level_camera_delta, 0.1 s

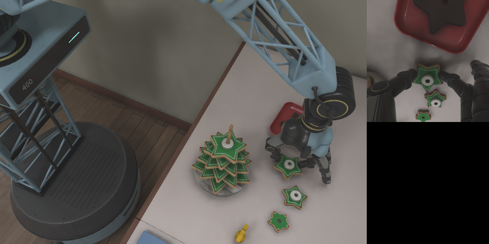R 293 724 389, 0 100 0, 96 0 -29, 45, tips 0 -35 176, 30 99 175, 0 33 178, -30 99 175. Camera 759, 0 81 58, 100 0 0

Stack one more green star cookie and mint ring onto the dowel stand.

R500496500500500500485t500506499i500500500m500491498r500500500
